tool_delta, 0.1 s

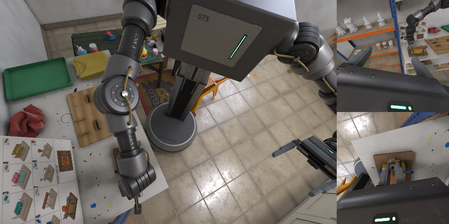R -37 760 3, 0 100 -1, -89 0 -46, 15. L 422 410 35, -87 28 -40, -28 39 88, 110. Camera 862, 13 89 43, 99 -14 0

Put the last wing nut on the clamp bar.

R498500493500500500491 L500500501
